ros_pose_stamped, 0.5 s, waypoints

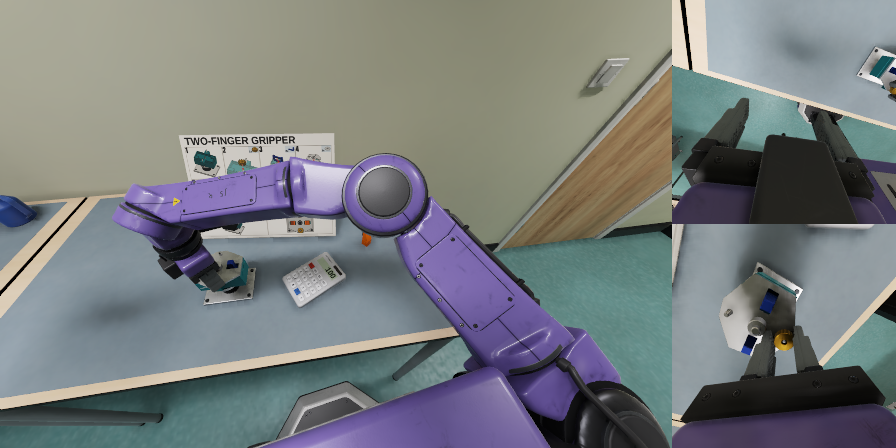R 428 181 907, 0 0 -100, -85 -53 0, 28. L 399 481 1074, 0 0 -100, 0 -100 0, 94. Base. Head -15 48. Camera 126 -20 1355, 65 -17 -74, -26 -97 0
right_pose: {position: {x: 0.4276, y: 0.1808, z: 0.9074}, orientation: {x: 0.874, y: -0.486, z: 0.002, w: 0.000}}
right_gripper: {position: 0.0276}
left_pose: {position: {x: 0.3986, y: 0.4811, z: 1.0743}, orientation: {x: 1.000, y: 0.000, z: 0.000, w: 0.000}}
left_gripper: {position: 0.0940}
base: {forward: 0.0000, left: 0.0000, turn_left: 0.000}
head: {pan: -0.262, tilt: 0.838}

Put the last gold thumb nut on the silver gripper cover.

right_pose: {position: {x: 0.4283, y: 0.1792, z: 0.9424}, orientation: {x: 0.875, y: -0.484, z: 0.002, w: 0.001}}
left_pose: {position: {x: 0.3985, y: 0.4809, z: 1.0744}, orientation: {x: 1.000, y: 0.000, z: 0.000, w: 0.000}}
base: {forward: 0.0000, left: 0.0000, turn_left: -0.001}
